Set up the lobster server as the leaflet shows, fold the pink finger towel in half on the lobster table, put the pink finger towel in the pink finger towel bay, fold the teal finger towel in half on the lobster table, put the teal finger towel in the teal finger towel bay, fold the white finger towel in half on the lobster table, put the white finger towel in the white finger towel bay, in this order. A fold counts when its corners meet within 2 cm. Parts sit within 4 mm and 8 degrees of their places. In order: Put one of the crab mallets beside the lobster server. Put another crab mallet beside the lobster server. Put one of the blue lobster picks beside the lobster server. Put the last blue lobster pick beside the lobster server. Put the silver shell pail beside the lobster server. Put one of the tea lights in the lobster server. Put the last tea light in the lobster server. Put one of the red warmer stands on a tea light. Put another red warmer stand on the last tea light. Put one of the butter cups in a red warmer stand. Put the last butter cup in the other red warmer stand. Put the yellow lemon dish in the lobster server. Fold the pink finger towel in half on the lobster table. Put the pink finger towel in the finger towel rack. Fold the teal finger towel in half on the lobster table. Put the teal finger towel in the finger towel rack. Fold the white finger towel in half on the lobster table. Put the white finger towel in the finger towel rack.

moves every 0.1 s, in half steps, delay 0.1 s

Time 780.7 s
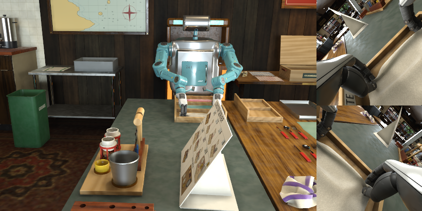C517 R540646678501600501500501400006t516538623i521560625m504559625e504588765 L588646675500600501511499599003t516462623i521445624m504444625e633589758

Rt500497501
Ri500499500 Lt499503501i500499500
Rt500497501 Lt499504501
hold
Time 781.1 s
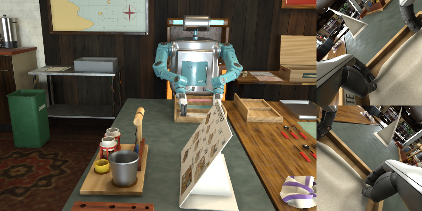C517 R540646678501600501500501400007t516537623i521560625m504559625e504588765 L588646675500600501511499599004t516463623i521445624m504444625e633589758

Rt500497501i500499500 Li500499501
R500502502 L500502502
R500500504 L500500502498500500500t499504501
R498498504496500500500 L502498504496500500500
R500496504 L502498504496500500500
